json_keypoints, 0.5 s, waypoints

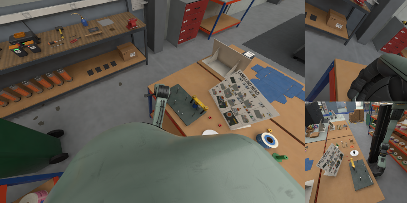R 481 -267 173, 0 0 -100, 89 -45 0, 15, tips 20 39 148, 31 73 150, 8 74 150, -13 48 80. Base. Head -26 59. Camera 92 -30 859, 45 -23 -86, -45 -89 0
{"arm": {"points": [481.0, -266.7, 293.4, 465.7, -259.1, 173.4, 496.8, -275.0, 173.5], "thumb": [19.8, 39.4, 148.2], "index": [31.2, 73.3, 149.7], "middle": [8.1, 73.6, 149.9], "ring": [-13.5, 48.5, 80.0]}, "base": [0.0, 0.0, 0.000], "head": [-0.462, 1.038]}

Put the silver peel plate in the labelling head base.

{"arm": {"points": [480.3, -268.2, 293.9, 464.5, -259.9, 174.0, 496.0, -275.9, 173.9], "thumb": [19.7, 38.8, 148.3], "index": [31.0, 73.7, 149.7], "middle": [8.1, 73.7, 149.5], "ring": [-13.3, 48.8, 79.0]}, "base": [-112.4, 5.5, -0.099]}
